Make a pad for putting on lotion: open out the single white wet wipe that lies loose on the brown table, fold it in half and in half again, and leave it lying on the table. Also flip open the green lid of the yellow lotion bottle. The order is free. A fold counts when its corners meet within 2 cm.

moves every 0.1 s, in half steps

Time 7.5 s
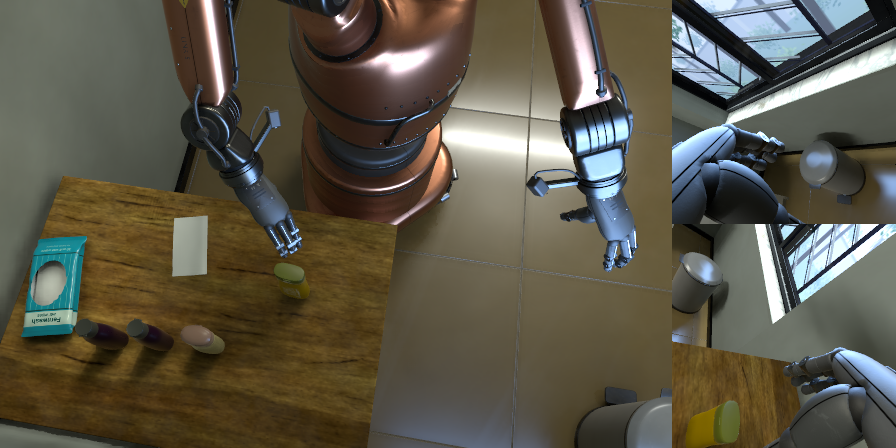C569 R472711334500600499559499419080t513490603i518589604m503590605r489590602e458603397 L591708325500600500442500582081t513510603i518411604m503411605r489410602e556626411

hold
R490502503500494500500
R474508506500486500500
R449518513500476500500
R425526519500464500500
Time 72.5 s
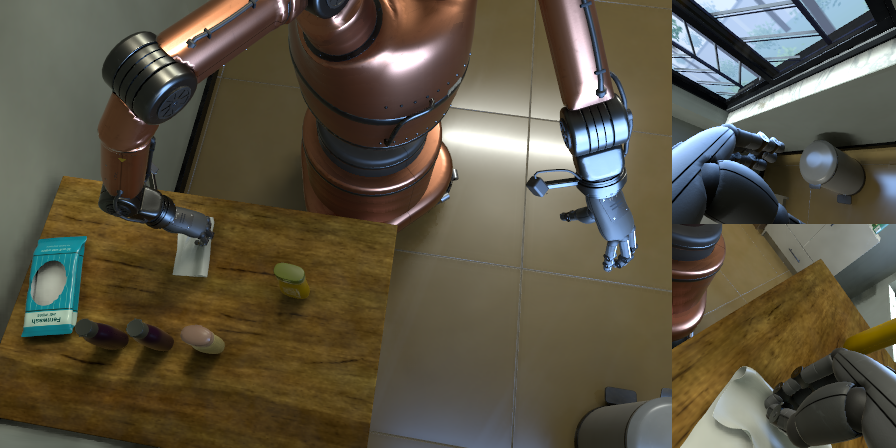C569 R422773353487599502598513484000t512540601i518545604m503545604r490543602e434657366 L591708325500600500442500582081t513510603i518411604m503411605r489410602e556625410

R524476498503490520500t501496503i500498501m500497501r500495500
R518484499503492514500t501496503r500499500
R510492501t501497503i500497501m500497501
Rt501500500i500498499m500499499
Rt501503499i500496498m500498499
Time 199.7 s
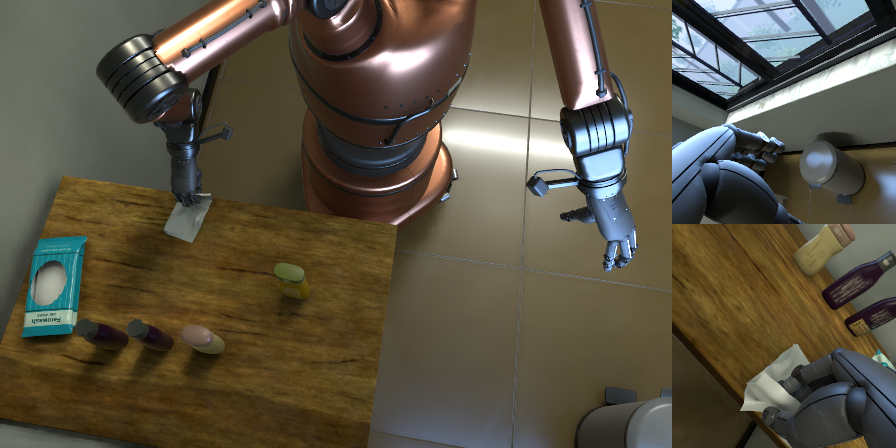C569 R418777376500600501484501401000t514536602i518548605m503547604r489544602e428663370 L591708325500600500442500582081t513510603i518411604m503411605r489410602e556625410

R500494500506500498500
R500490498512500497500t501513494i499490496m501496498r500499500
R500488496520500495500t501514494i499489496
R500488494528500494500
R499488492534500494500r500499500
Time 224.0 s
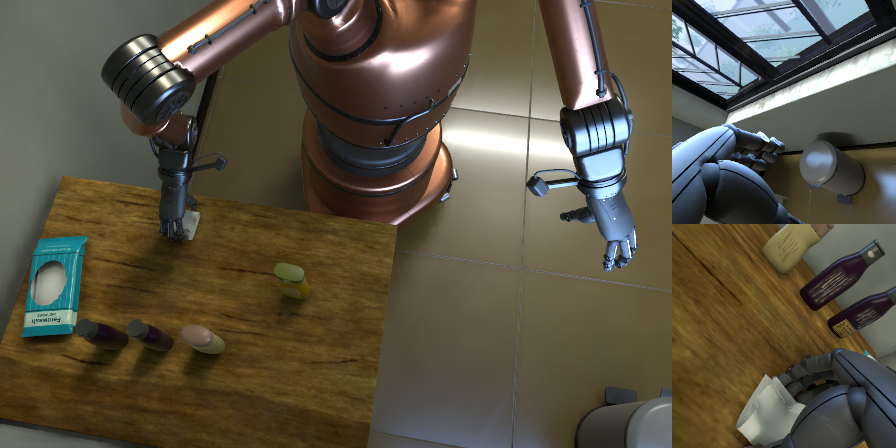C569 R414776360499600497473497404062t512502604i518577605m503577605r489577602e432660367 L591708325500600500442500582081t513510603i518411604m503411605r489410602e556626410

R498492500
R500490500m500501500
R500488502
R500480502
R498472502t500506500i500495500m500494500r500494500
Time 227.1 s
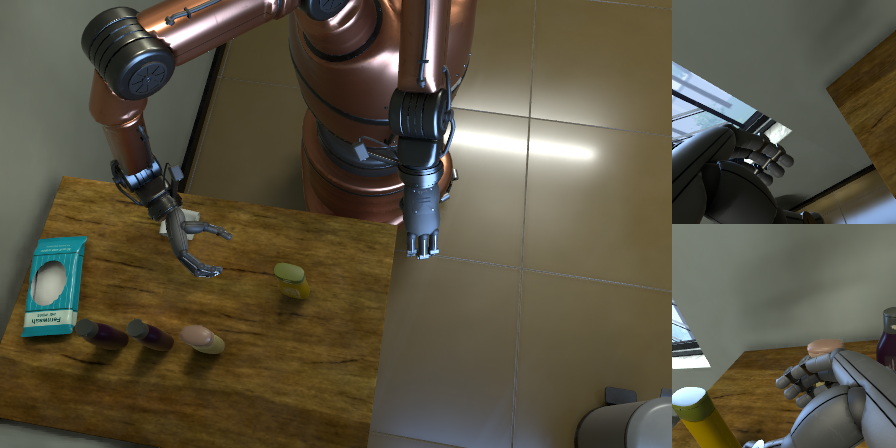C569 R441745332589542482479502402051t512507604i518571605m503571606r489572602e425658375 L523712330500600500488500599045t513490605i518432606m503432605r490431602e528624418

R555554482495500490500 L397506507500520500500
R545552489 L395506509500520500500
R530536494 L395504509500522502500
R516518497 L397506509500522502500
R506506500 L399508507500522500500
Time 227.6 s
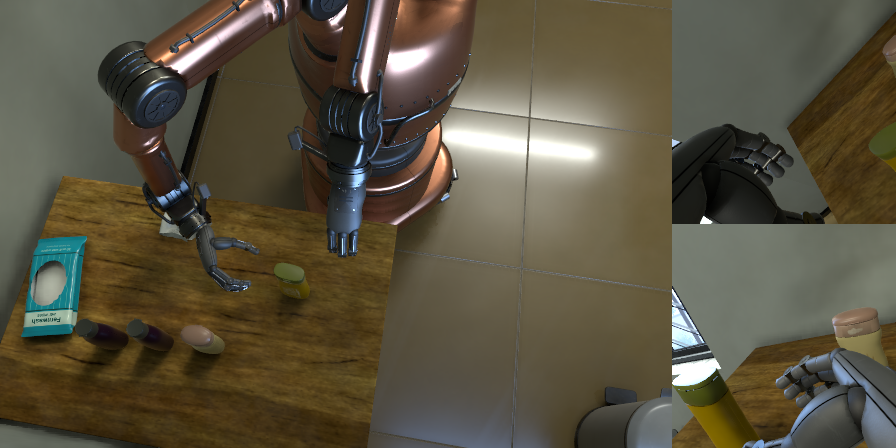C569 R452756329592534481480500402051t512507604i518571605m503571606r489572602e426669371 L495714332500600500508500600045t513490605i518432605m503432605r490431602e519629419

L412522500500518500500
L428540491500514502500
L451564481
L472578472
L486568475
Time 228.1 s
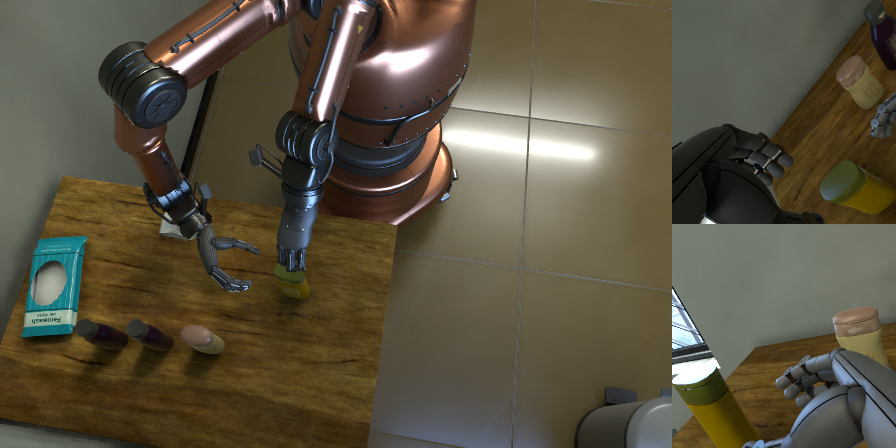C569 R453756329592534481480500402051t512507604i518571605m503571606r489572602e426669371 L475725330500600501520499598045t513490605i518432605m503432605r490431602e512646414

L491546483
L495522492
hold
L502500500
hold
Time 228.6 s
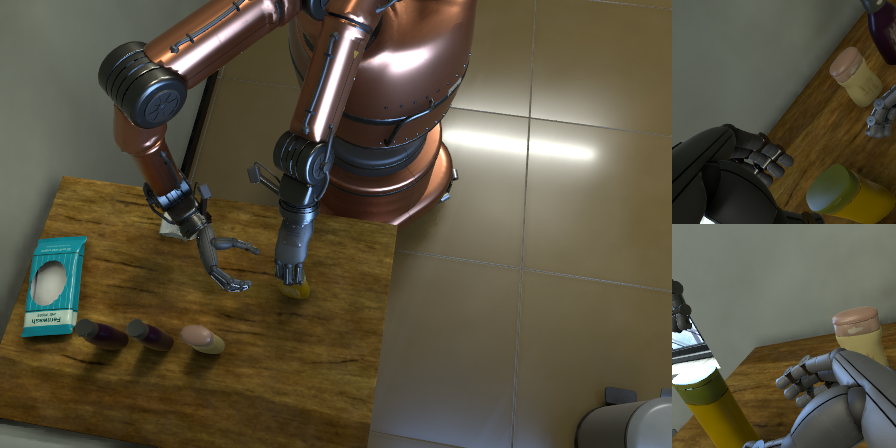C569 R453756329592534481480500402051t512507604i518571605m503571606r489572602e426669371 L473734327500600500520500598045t513490605i518432605m503432605r490431602e512653412

R502500498 L500502500
R516506495500502500500 L494512500500502500500
R533510492 L490528499
R549516489500502500500 L488542497500502500500
R557520486 L488550497500504500500
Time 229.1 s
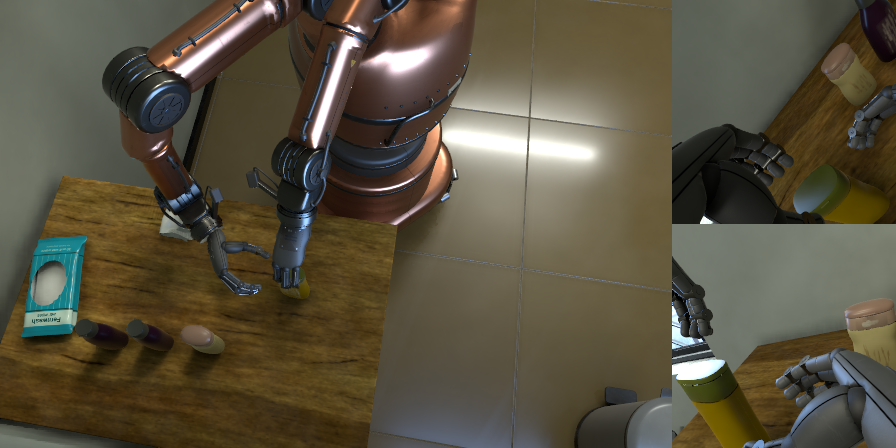C569 R459758327592534480478500402051t512507604i518571605m503571606r489572602e427671369 L472740326500600500521500598045t513490605i518432605m503432605r490431602e511659411

R555520488500502500500 L492546497
R551516489 L498534500
R539514493 L500522500
R526508494 L500514500
R514502497
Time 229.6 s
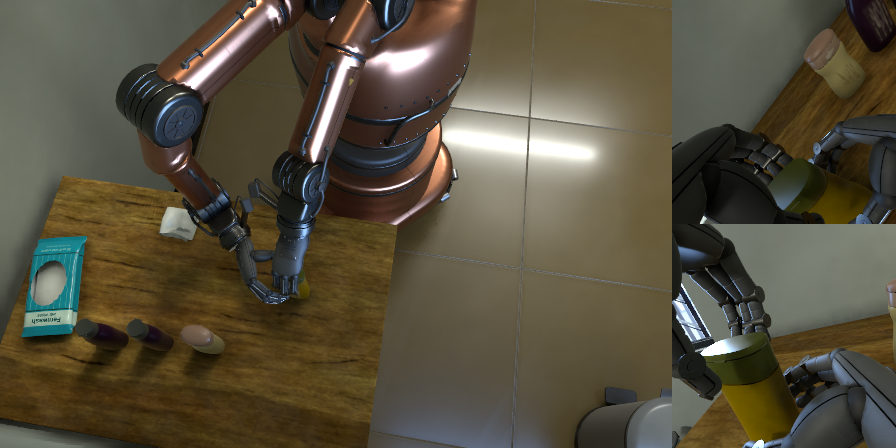C569 R470762324591534479477500403051t512507604i518571605m503571606r489572602e431675366 L471748326500600501523500597045t513490605i518432605m503432605r490431602e511667409

L500502502
hold
Rt500506500i500495500m500495500r500495500 Lt500495500i500505500m500505500r500505500
hold
Ri500495500m500495500r500495500 Lt500494500i500505500m500505500r500505500
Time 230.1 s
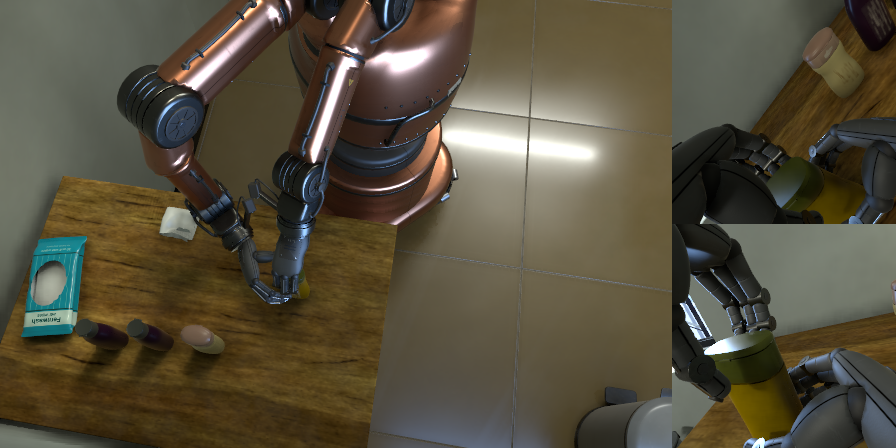C569 R471763324591534479477500403047t512509604i518569605m503569606r489570602e431675366 L471749326500600501523500597042t513488605i518434605m503434605r490433602e511667409

Rt500505500i500495500m500494500r500495500 Lt500495500i500505500m500505500r500505500
R500500500t500504500i500495500m500494500r500495500 Lt500495500i500506500m500505500r500505500
Rt500504500i500495500m500494500r500495500 Lt500495500i500506500m500505500r500505500
Rt500504500i500495500m500494500r500495500 Lt500495500i500506500m500505500r500505500
Rt500504500i500495500m500494500r500494500 Lt500497500i500506500m500505500r500505500
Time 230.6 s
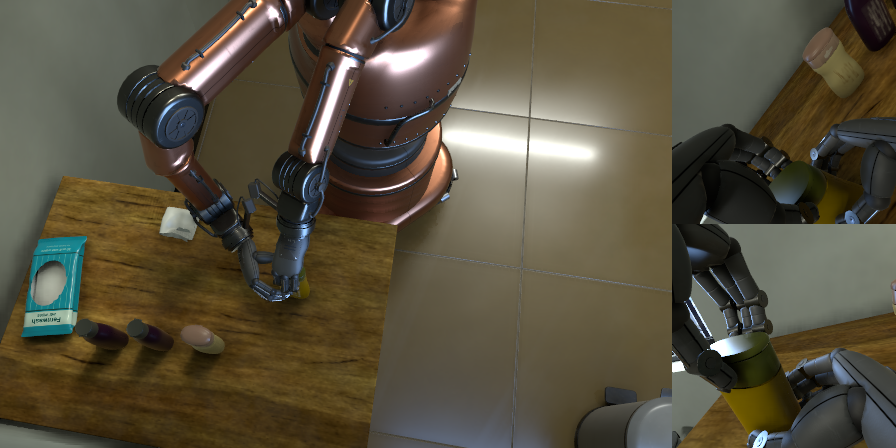C569 R471763324591534479477500403032t513516604i518561605m504560606r489562602e431675366 L471749326500600500523500597027t513481605i518442606m503441605r490441602e511667409

Rt500499500i500495500m500494500r500494500 Lt500493498i500504499m500501499r500506500
Ri500495500m500500499r500494500 Lt501480494i500509497m500504498
Ri500495500r500494500 Lt503469488i499514494m500506497
Ri500495500r500496500 Lt503468487i499517494m500508497r500505498
Rt501513498i500495498m500495499r500497499 Li499518494m500509497r501507498
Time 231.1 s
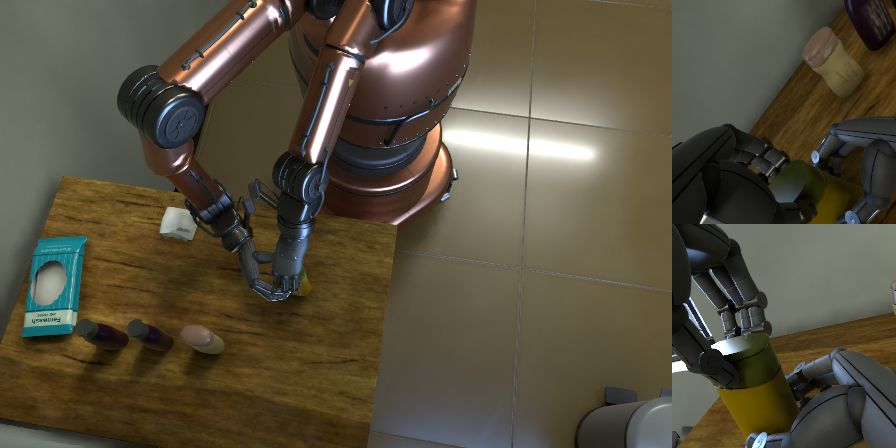C569 R471763324591534479477500403031t513514605i518556606m503559605r489555603e431675366 L471749326500600501523499597023t513479604i517443605m503442605r489444603e511667409

Rt502525494i500489496m500491498r501495498
Rt503534489i499485494m500488497r501494498 Lr501506498
Rt503532489i499484494m500491497 Li500519493
Rt503532489i499483494m500490497
hold
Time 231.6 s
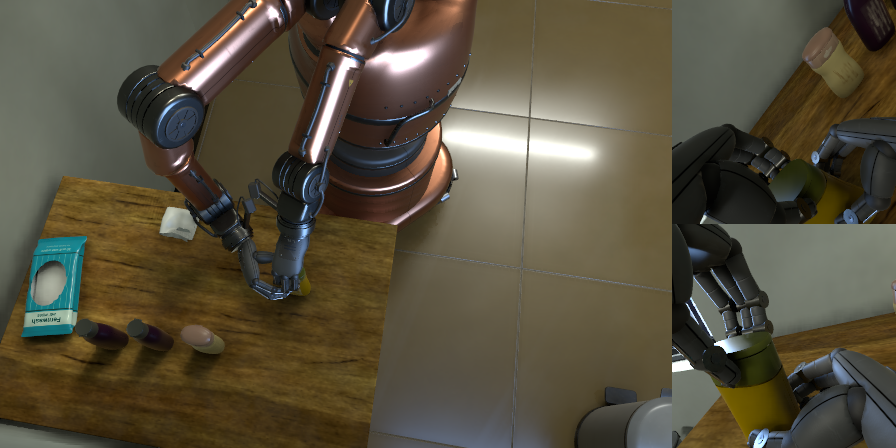C569 R471763324592534479478500403026t513516604i517555605m503555605r490555603e431675366 L470749326500600501523499597023t514478604i518443605m503442605r490444603e511667409

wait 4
L500496500
Lt501471488m501509497
hold
hold
L502498500t501473490i499517494m500508497
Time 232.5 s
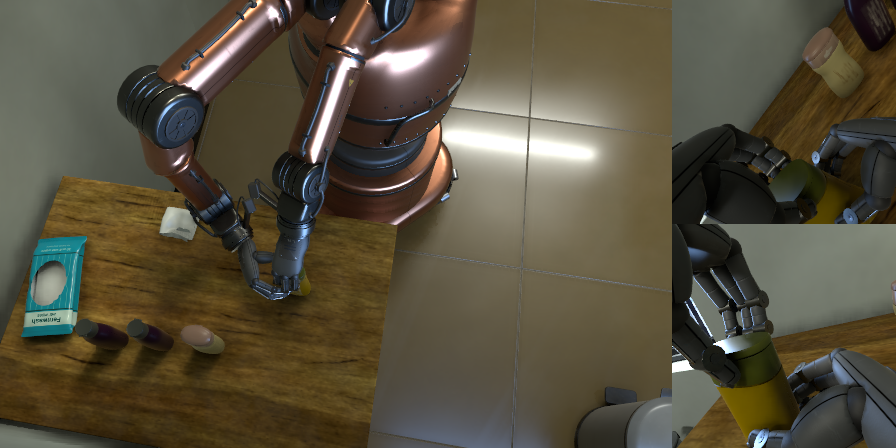C569 R471763324591534479478500403026t513516604i517555605m503555605r490555603e431675366 L471749326500600501523499597023t513478604i518443605m504442605r490444603e511667409

Lt500475491i499516495r500506498e508496495
Lt500477492i499515495r500505498e515496489
Lt500478493i499514496m500507498e519494491
Lt500479493e517498489
L502498500m501506498e519498489
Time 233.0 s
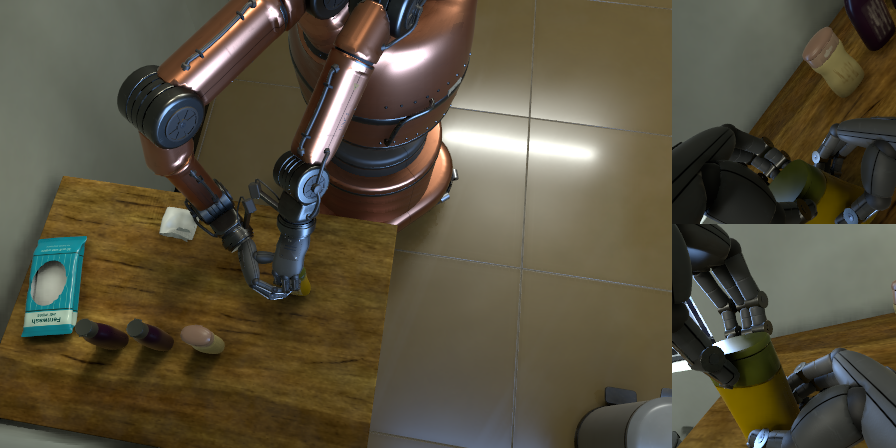C569 R471763324591534479478500403026t513516604i517555605m503555605r490555603e431675366 L470749326500600501523499597024t513479604i518443605m503442605r489444602e514666407

Lt500479494i499513496e521500487
Lt500480494e525502486
Le521504487
L502498500498498498500e523506488
Rt502532489i500484494m501490496 Le525508488
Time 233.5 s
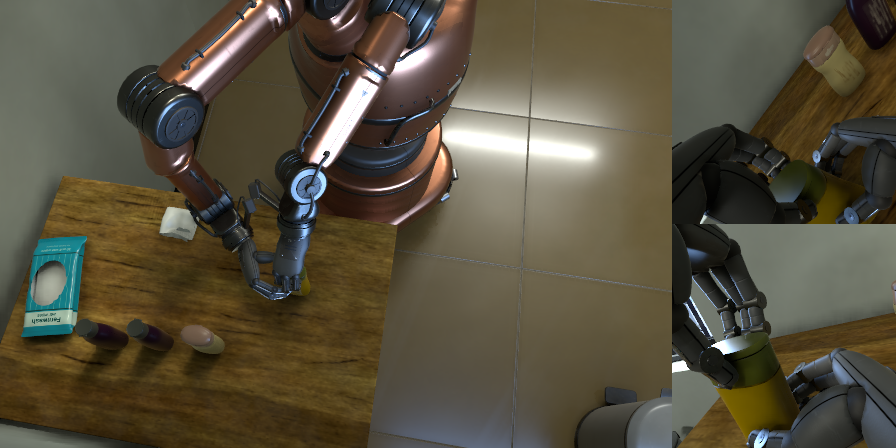C569 R471763324591534479478500403026t513516605i517555605m503555605r490555603e431675366 L470749326500600500522500597024t513479604i517443605m504442605r489444602e521667404

L502500500500500500500e525514486
L502500500e525512490
L502496500492500501500e517496491
L500494500476498502500e496466506
L502492502468498506500
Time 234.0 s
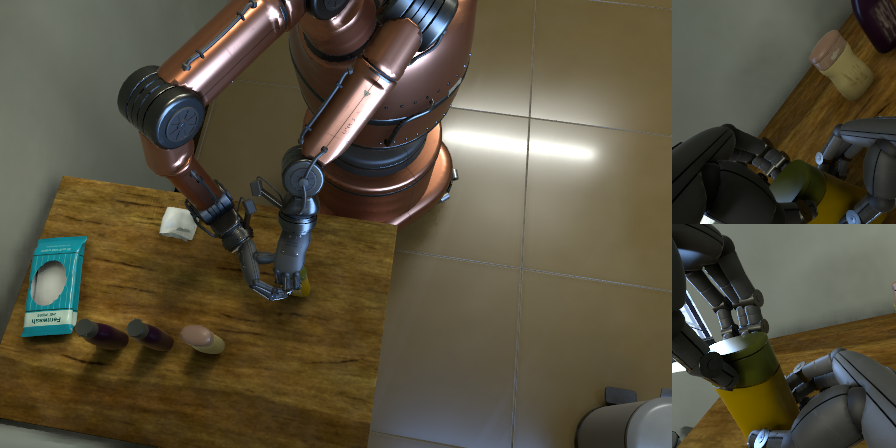C569 R471763323591534479477500403026t513516605i518555605m503555605r490555603e431675366 L470749326498599490522510597024t513479604i517443605m504442605r489444602e525667402

L504488504468500506500e473454518
L506488504470500506500e485468513
L504488502465500508500t499480494r501505498e496486504
L502488502461500509500
R498502504 L500488504463500510500
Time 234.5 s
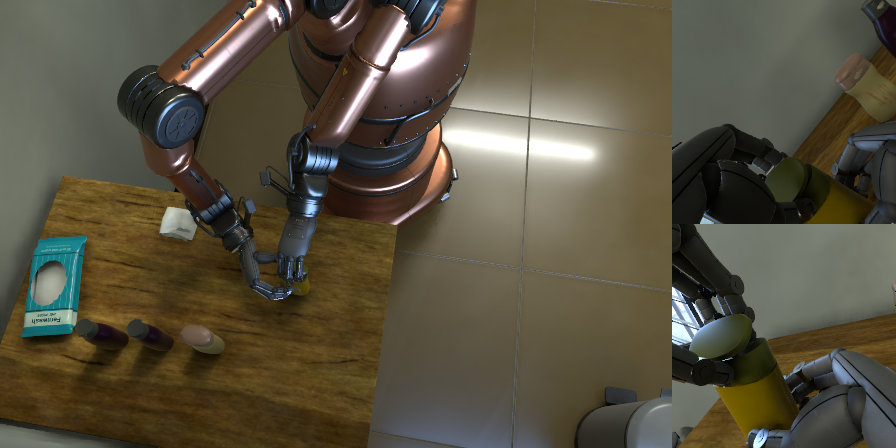C569 R471763324591534479477499403026t514516605i518555605m503555605r490555602e431675366 L471747327492593464521536591021t512478604i517445605m504443605r490447601e522660404

L500492506471500508500t500485496i500508498r500500501
L501494508488500503500t501499500i500499501m500498501r500498501
Rt497531489r500497499 L501490512504500498500t501509502i500492503m500495502r500497501
L503488518514500497500t501511502i500490502m500492502r500496500
L504492522520500495500t500511501i500491501m500492501r500494500
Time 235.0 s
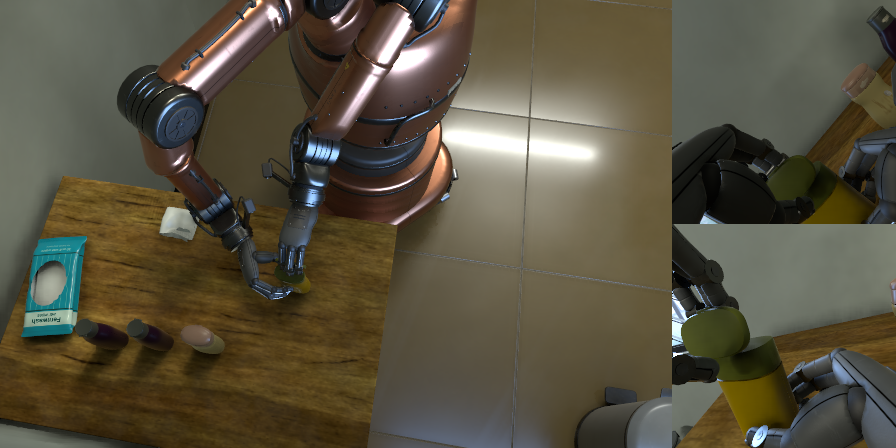C569 R471763324591534479477500403026t515517605i518555605m503555605r489554602e431675366 L472744330490591460521541589022t513478604i517445605m504442605r490445602e523658404

L506492522524500494500i500492500r500492500
Rt497531489 L504490522526500494500i500495500
L505490520528500494500r500496500
L505492520528500494500
L505494520528500494500r499500500
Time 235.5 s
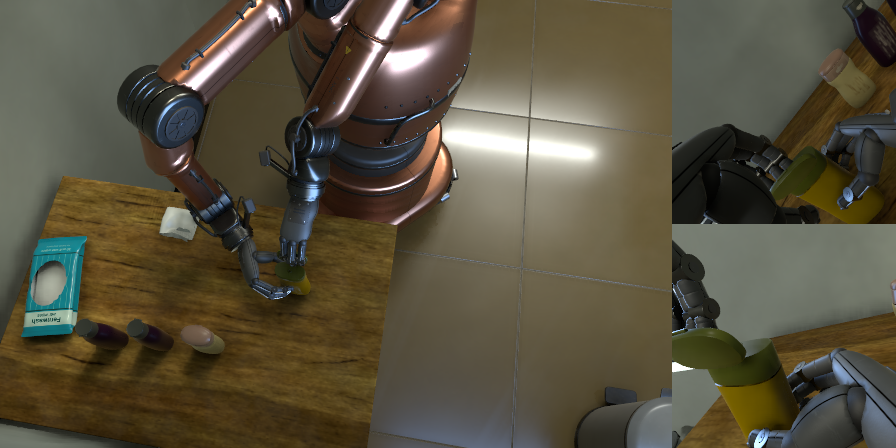C569 R471763324591534479477500403026t512516604i518555605m503555605r489555603e431675366 L473743337496599484522517596033t512484604i517438605m504437605r490437602e522649407

L503498520526500494500r500501500e483484515
L503504518522500496500e496496504
L501508514518500495500e513508491
L504508506512500497500e513510489
hold
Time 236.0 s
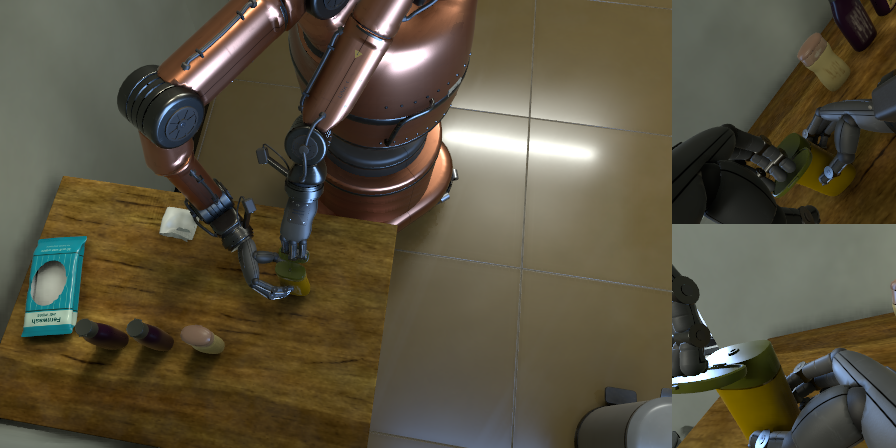C569 R471763324591534479477500403026t511516604i518554605m503555605r489555603e431675366 L474744340500600500523500597033t512484604i517438605m504437605r490438602e522648407

hold
hold
L500496502t500503500i500497500m499497500r500496500
L500486502m499496500
L500474502
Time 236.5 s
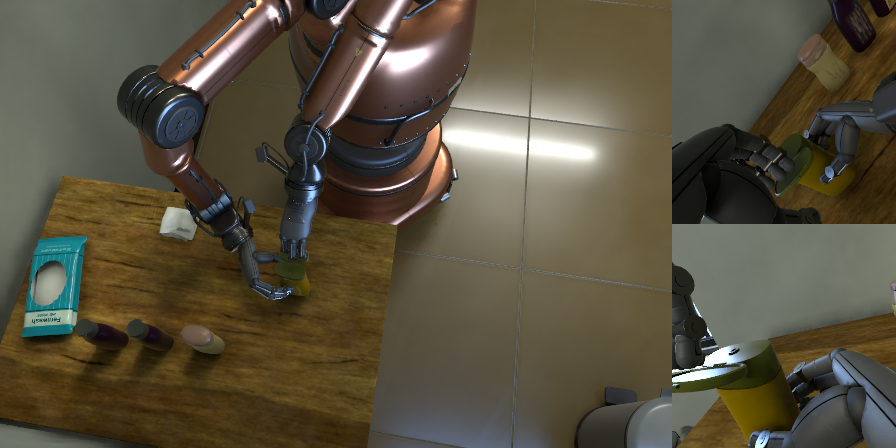C569 R471763324591534479477500403026t512516604i518554605m503555605r489555603e431675366 L474742340500600500523500597038t512486604i517436605m503435605r490435602e522647407

Rt501525493i499489496m501492497r500496499 L502462502i500498500m500499500
Rt500509499i500496499m500497499r500499500 L507452509
Rt500499500i500501500m500501500r500501500 L515448521
Rt500497500i500503500m500503500r500503500 L522438538
Rt500496499i500505500m500505500r500505500 L529432550
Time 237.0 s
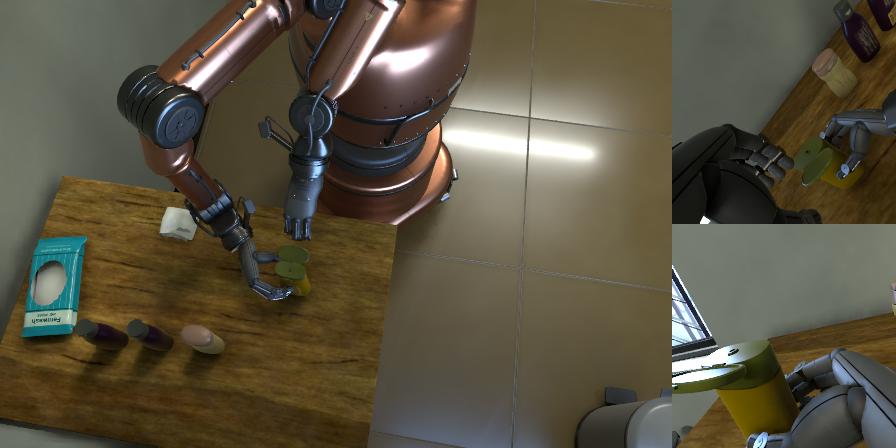C569 R471763324591534479477500403031t512513605i518557605m504557605r489557603e431675366 L477728346500600500523500597040t512487604i517434605m503434605r490434602e526635411

Rt500488499i500517500m500516500r500515500 L534430556
Rt500491499i500515500 L532434554
Rt501495500i500511500m500510500r500511499 L525448542
R498498500t501501501i500503500 L518466527e527468520
R490496501 L509484515
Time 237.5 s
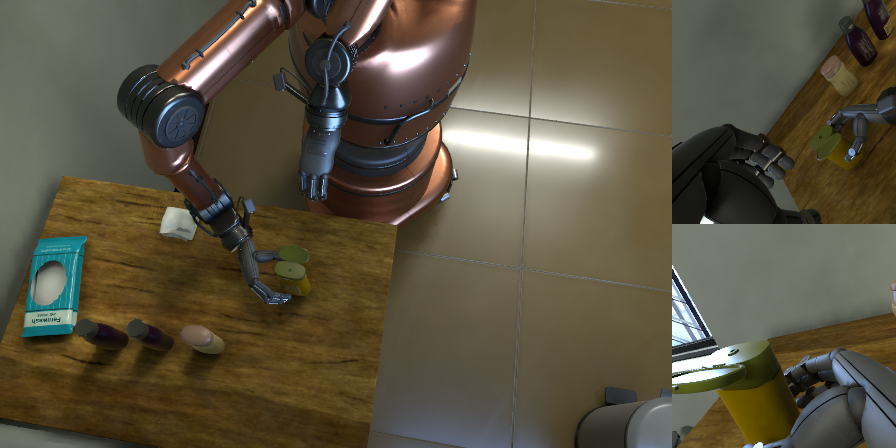C569 R471763324591534479477500403054t513505604i518572605m503571605r489572602e431675366 L484714357500600500522500597040t512487604i517434605m503434605r490434602e533618421

R480492505t500502500
R463486510t500501500
R449480513
R443474514
R443468514
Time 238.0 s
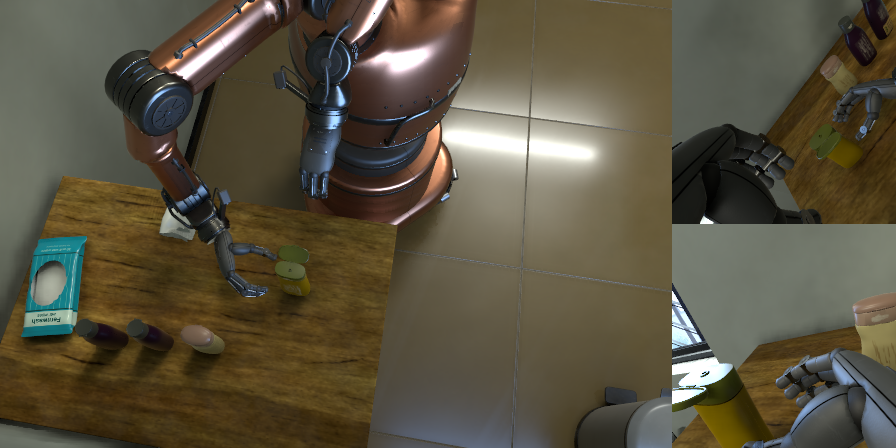C569 R459758327591534479477500403052t513507605i518572605m503571605r489572602e428671369 L484714357500600500523500597040t512487604i517434605m503434605r490434602e534617422

R443454512
R443440514
R445428514
R447424512
R459438509
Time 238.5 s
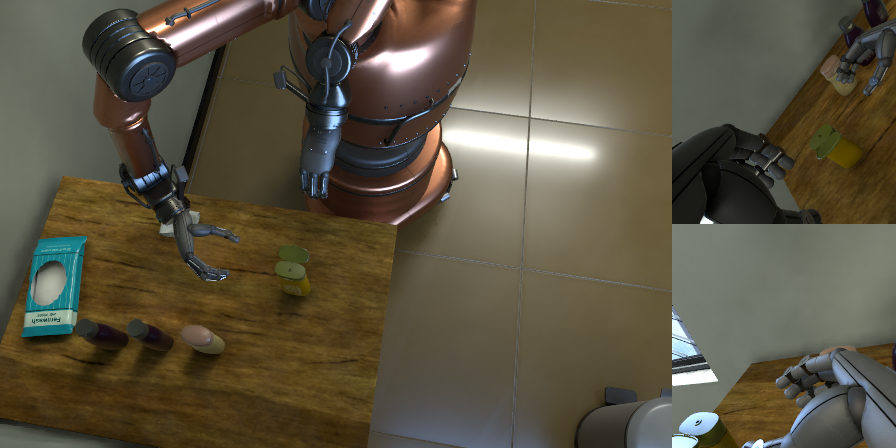C569 R444740330591535479477500403052t513507605i518572605m503571605r489572602e425657374 L484714357500600500523500597040t512487604i517434605m503434605r490434602e534617422

R474460506
R486480503
hold
hold
hold
